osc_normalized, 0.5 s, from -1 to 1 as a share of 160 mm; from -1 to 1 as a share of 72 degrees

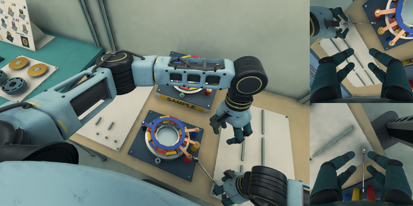R 242 -193 932, 3 4 -100, -85 53 0, 26, tips 19 -21 131, 19 21 131, -19 20 131, -19 -20 131. L 373 -125 1083, -14 -21 -97, 53 81 -26, 31, tips 19 24 131, 19 -23 131, -19 -24 131, -19 23 131. Base. Camera 119 25 1529, 51 21 -83, 38 -93 0

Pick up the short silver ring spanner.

[-0.005, 0.007, -0.025, 0.001, 0.001, 0.007, 0.52, 0.000, 0.000, 0.000, 0.000, 0.000, 0.000, 0.000, 0.000, 0.000, 0.000, 0.000, 0.000, 0.000, 0.000, 0.000, 0.000, 0.000, 0.000, 0.45, 0.000, 0.000, 0.000, 0.000, 0.000, 0.000, 0.000, 0.000, 0.000, 0.000, 0.000, 0.000, 0.000, 0.000, 0.000]
